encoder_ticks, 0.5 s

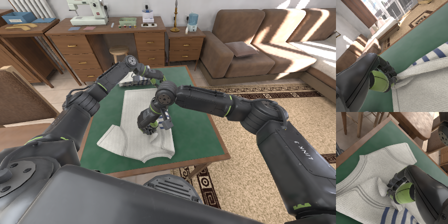R joints 77 1 -86 94 88 -69 -24, 319 165 777, 7 -16 -98, -40 90 -17, 0, tips 15 43 123, 22 56 125, 4 53 125, -12 49 122, -28 51 109. L joints 63 36 -52 59 102 -64 -59, 622 211 775, 11 -23 -97, -40 88 -26, 0, tips 16 -42 123, 21 -57 125, 4 -56 125, -12 -51 122, -27 -53 109. Torso joints 279. Base. Head 14 52. Camera 95 43 1242, 60 13 -79, 24 -97 2
2924,2057,1074,3115,3047,1264,1779,0,15,43,123,22,56,125,4,53,125,-12,49,122,-28,51,109,2763,2455,1452,2717,3212,1318,1372,0,16,-42,123,21,-57,125,4,-56,125,-12,-51,122,-27,-53,109,279,0,0,2048,2208,2639

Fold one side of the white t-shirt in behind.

2920,2062,1072,3118,3044,1266,1777,0,17,48,120,21,51,123,4,54,124,-12,54,122,-28,55,109,2763,2455,1452,2716,3212,1318,1372,0,17,-56,116,20,-46,121,4,-52,123,-12,-51,122,-27,-53,109,279,0,0,2048,2208,2639
